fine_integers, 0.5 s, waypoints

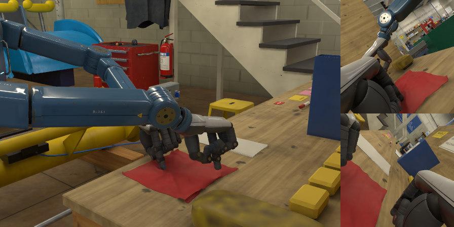R 913 -470 924, 36 -1 -93, 74 61 27, 0, tips 30 63 114, 24 68 177, 9 62 106, -14 57 94, -32 55 85. L 766 -339 874, 22 -54 -81, -33 74 -59, 0, tips 30 -63 114, 24 -72 178, 9 -62 105, -14 -57 94, -31 -55 85. Camera 682 -1381 1345, 10 96 -28, 99 -11 -1
91319,-47049,92383,12340,25142,2107,0,2976,6274,11418,2431,6844,17697,911,6184,10592,-1410,5670,9381,-3156,5483,8496,76632,-33883,87436,-5874,28255,-9198,0,2972,-6282,11408,2377,-7173,17787,880,-6194,10545,-1417,-5681,9410,-3142,-5524,8512

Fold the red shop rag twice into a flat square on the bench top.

86601,-50874,95009,12347,25223,2161,0,2973,6283,11426,2414,6840,17732,913,6184,10584,-1408,5671,9371,-3152,5485,8487,76596,-33899,87088,-5887,28272,-9139,0,3038,-6371,11475,2283,-7437,17777,864,-6161,10603,-1415,-5683,9402,-3183,-5456,8479
